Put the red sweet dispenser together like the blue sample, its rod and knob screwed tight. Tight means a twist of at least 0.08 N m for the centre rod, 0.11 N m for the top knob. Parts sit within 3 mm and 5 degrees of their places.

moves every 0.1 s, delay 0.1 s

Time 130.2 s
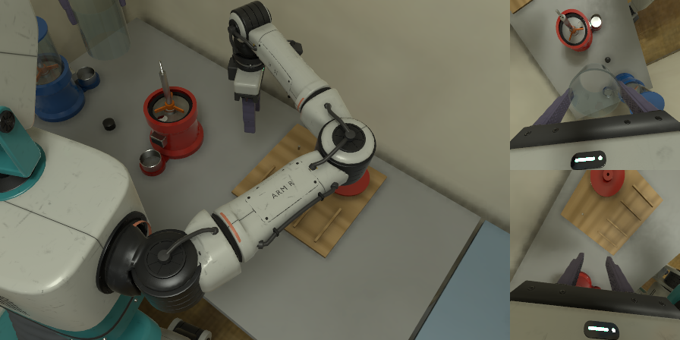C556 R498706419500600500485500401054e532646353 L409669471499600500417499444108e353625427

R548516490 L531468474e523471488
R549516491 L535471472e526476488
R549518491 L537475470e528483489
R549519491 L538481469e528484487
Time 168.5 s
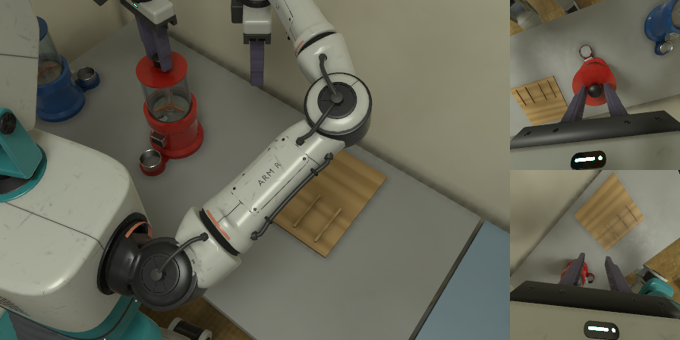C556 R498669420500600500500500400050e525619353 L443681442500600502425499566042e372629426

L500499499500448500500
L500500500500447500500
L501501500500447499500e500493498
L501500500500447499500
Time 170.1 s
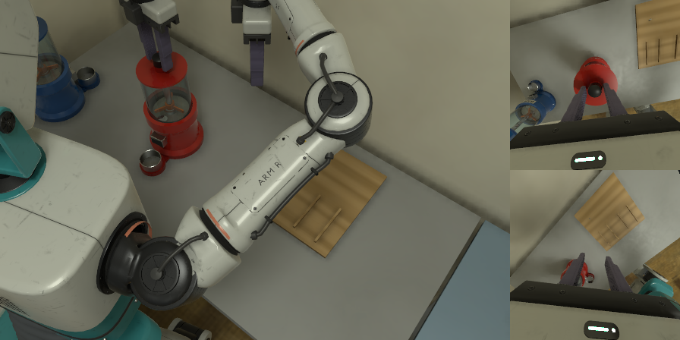C556 R498669420500600500500500400050e525619353 L445681444499600499580500440042e373619423

L500500500500447500500
L500500500501448500500
L500500500501448500500e501490494
L500500500500447500500e501489494
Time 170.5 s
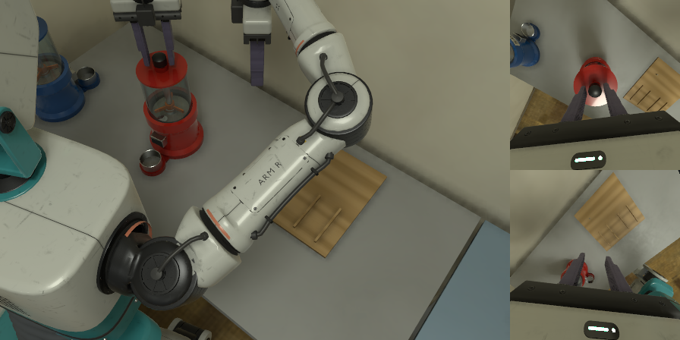C556 R498669420500600500500500400050e525619353 L444681444500600499599500516042e373616422

L500499500500447500500
L500500500501448500500
L500500500500460500500
L500500500500481500500
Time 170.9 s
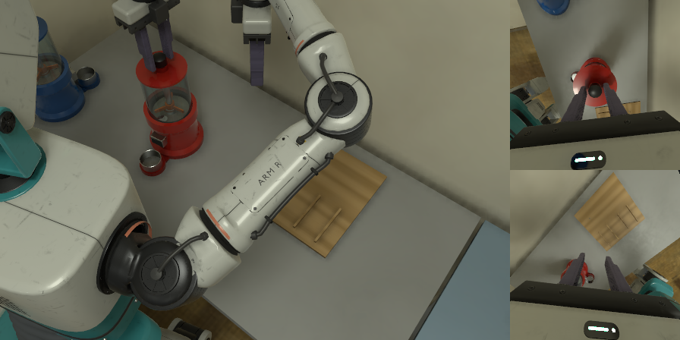C556 R498669420500600500500500400050e525619353 L443681444501600500559499581042e373612420

L500500500500495500500
hold
hold
L500500500500500500495
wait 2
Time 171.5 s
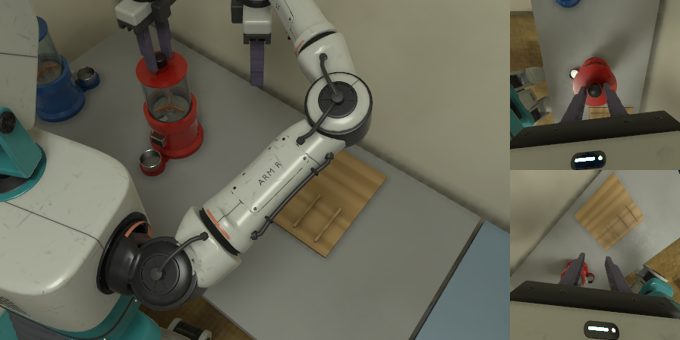C556 R498669420500600500500500400050e525619353 L443681444501600500550499587042e373611419

hold
L500500500500501500495
hold
L499500500500500500495
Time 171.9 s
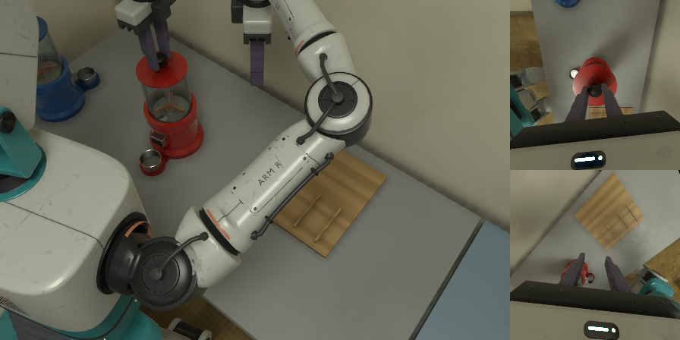C556 R498669420500600500500500400050e525619353 L443681444501600500550499586032e373611419

hold
hold
hold
L500500500500512500495
L500500500500533500500
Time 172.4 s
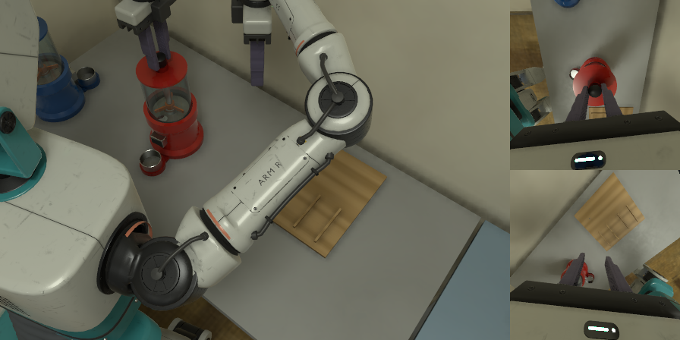C556 R498669420500600500500500400050e525619353 L443681444501600500553499585031e373611419

L500500500500548500500
L500500500500552500500
L500500499500552500500
L500500499499552500500
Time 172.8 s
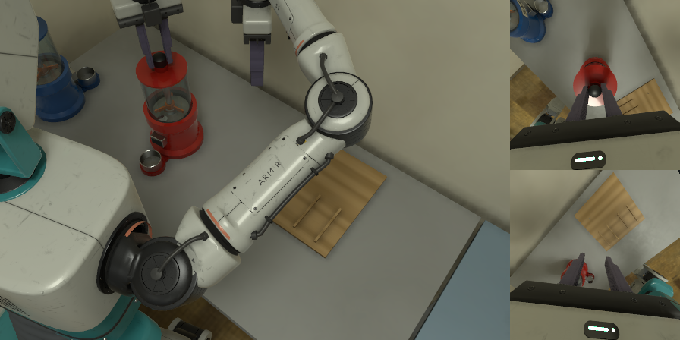C556 R498669420500600500500500400050e525619353 L444681444501600499595499530031e373614421

L500500499499553500500
L500500499500553500500
L500500499500553500500e500505501
L500500500499553501500e501504501
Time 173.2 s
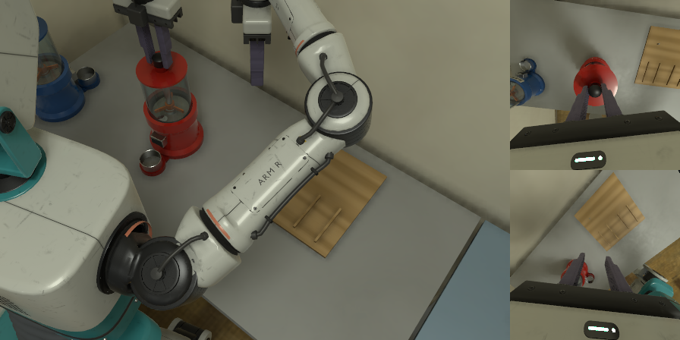C556 R498669420500600500500500400050e525619353 L445681444500600499588500452031e372618423

L500500500500553501500
L500500500500552500500
L500500500500552500500
L501500500500553501500
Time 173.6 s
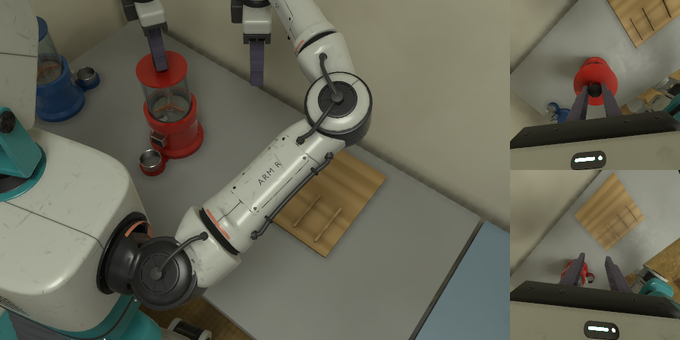C556 R498669420500600500500500400050e525619353 L446681443498600499527500404031e372621424

L501500500500553501500
L500500499500553500500
L501500499499553500500
L501500500499552500500
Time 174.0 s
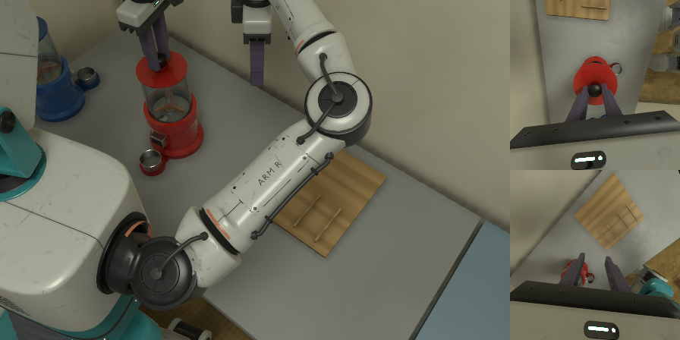C556 R498669420500600500500500400050e525619353 L445681442498600501448500414031e372624425

L501500499499552500500
L500500499499553501500
L500500499499553501500e500502500
L500500499499553501500
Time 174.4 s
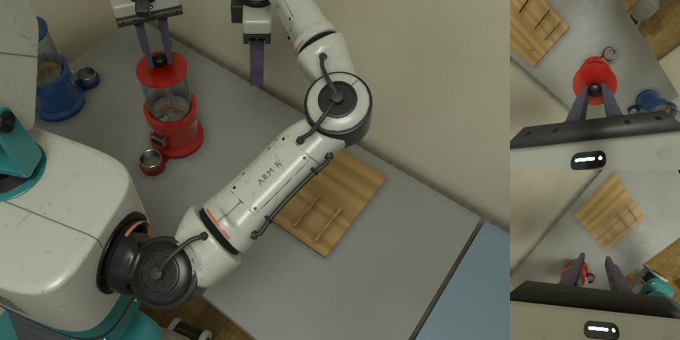C556 R498669420500600500500500400050e525619353 L445681442499600502403499478031e372627426

L500500499500553501500
L500500499500553501500
L500500499500553501500
L500500499500552501500
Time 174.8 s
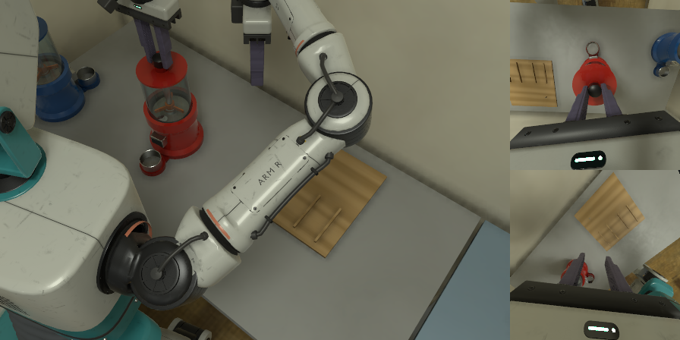C556 R498669420500600500500500400050e525619353 L444681442500600502417499555031e372628426

L500500499500540501500
L500500499500519501500
L500500500500505501500
hold
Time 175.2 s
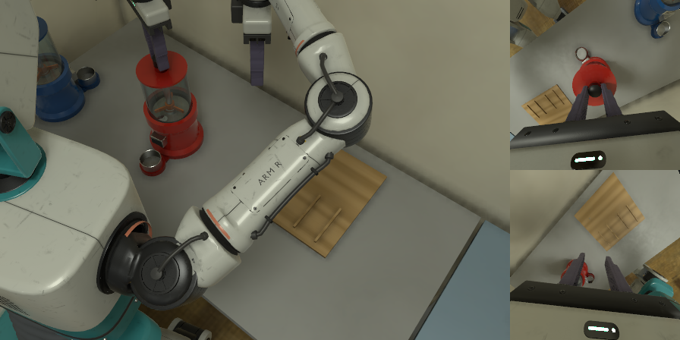C556 R498669420500600500500500400050e525619353 L443681442501600502451499587031e372630427

hold
L500500499500500500515
L500500499500500500511
hold
hold
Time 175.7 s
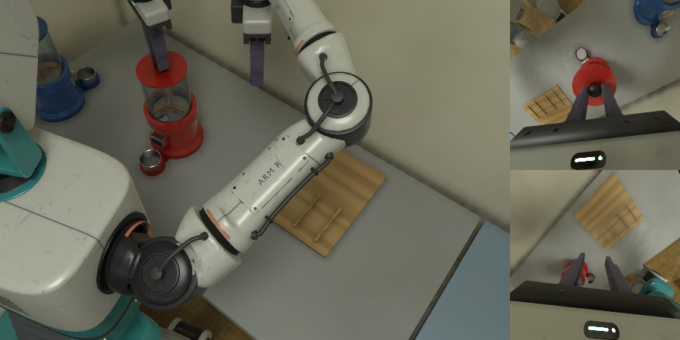C556 R498669420500600500500500400050e525619353 L443681442501600501451499587031e373630427

hold
hold
L500500501500488500500
L500500501501466500500
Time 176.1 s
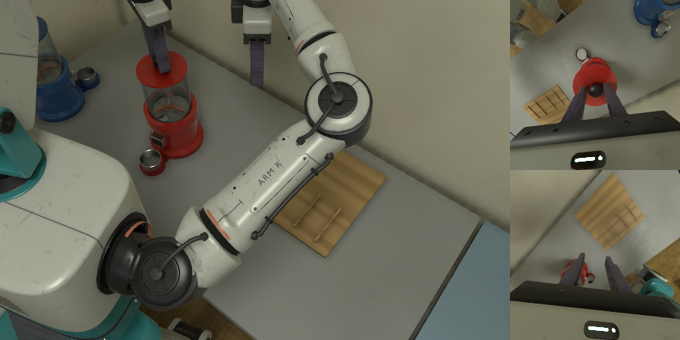C556 R498669420500600500500500400050e525619353 L443681442501600501451499587042e373630427

L500500500501452500500
L500499500500448500500e500493498
L499499501500447500500e500492498
L500500501500447500500e499494498
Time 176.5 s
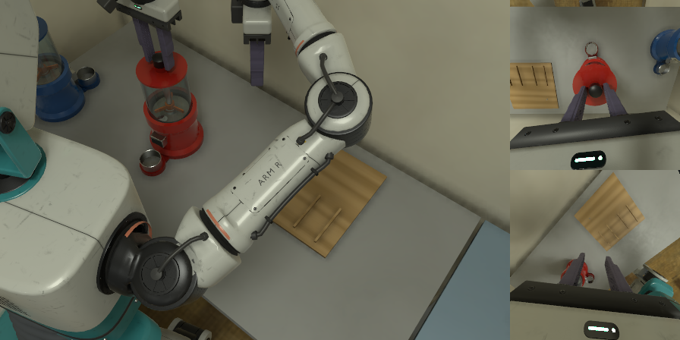C556 R498669420500600500500500400050e525619353 L444681442499600502409498541042e373628426

L500500500500448499500
L500500500500448500500
L500500500500447500500
L500500500500447499500
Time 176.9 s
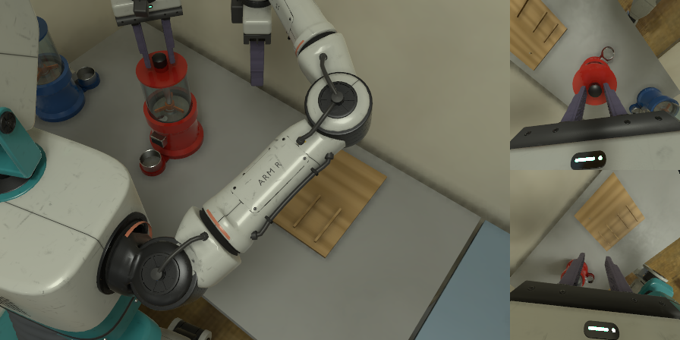C556 R498669420500600500500500400050e525619353 L445681442498600501407499463042e373626426

L499500500501447499500
L499500499500447500500
L500500499500448500500
L501500500500448500500e501492496
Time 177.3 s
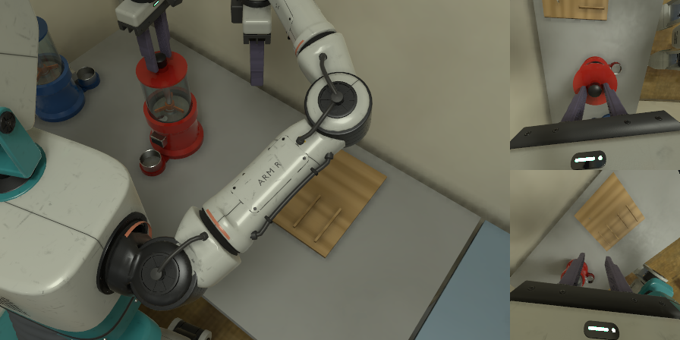C556 R498669420500600500500500400050e525619353 L445681442498600500463499407042e372624425

L500500500500447500500e500491496
L500500500501447500500
L500500500501448500500
L500501500500448500500
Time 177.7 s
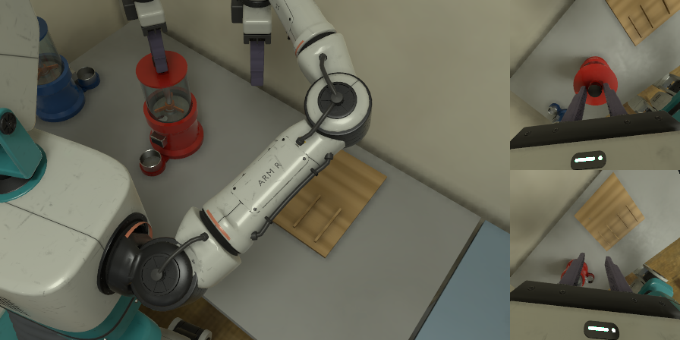C556 R498669420500600500500500400050e525619353 L446681443498600499542500409042e373621424

L500500500500447499500
L500499500501447500500
L500499500500448500500
L500500500500448500500e500490496
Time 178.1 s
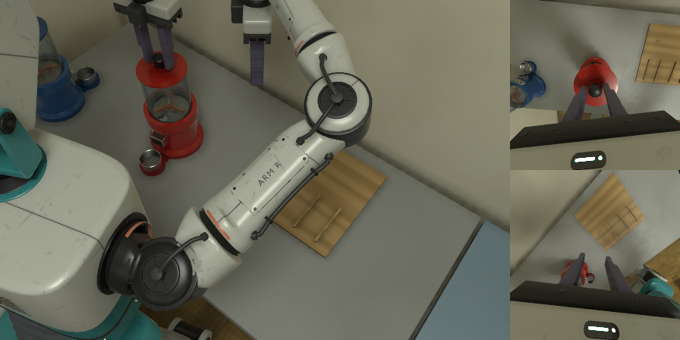C556 R498669420500600500500500400050e525619353 L445681444500600499594500467042e373618423

L500500500500447500500e500489495
L500500500501447500500
L500500500501448500500
L500500500500448500500
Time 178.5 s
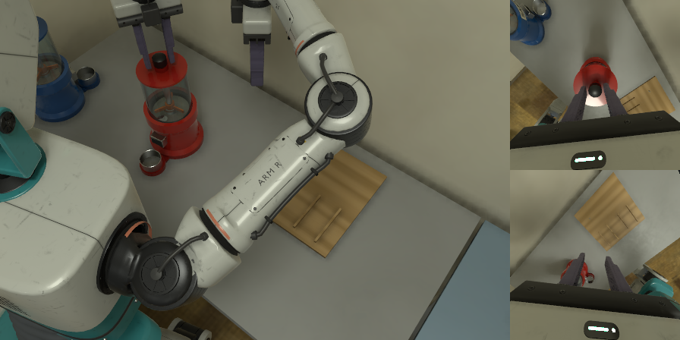C556 R498669420500600500500500400050e525619353 L444681444501600499589500545042e373614421

L500500500500459500500
L500500500500480500500
hold
hold
